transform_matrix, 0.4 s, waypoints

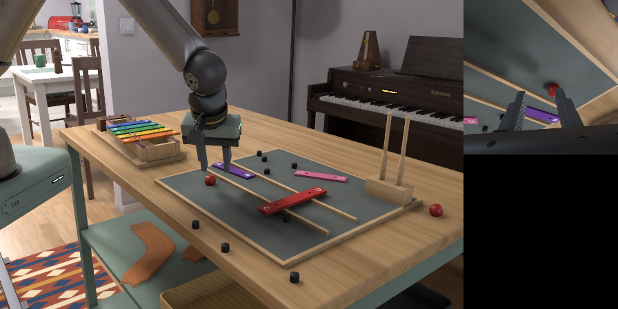R 526 131 874, -4 38 -92, -100 -10 0, 38. Base. Camera 776 -671 1186, -24 91 -32, 97 26 0
matrix: 0.087 -0.995 -0.042 0.526 -0.918 -0.096 0.384 0.131 -0.387 0.005 -0.922 0.874; gripper: 0.038
base: 0.000 0.000 0.000

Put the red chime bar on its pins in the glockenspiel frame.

matrix: -0.378 -0.904 0.201 0.596 -0.799 0.428 0.422 0.077 -0.468 -0.001 -0.884 0.867
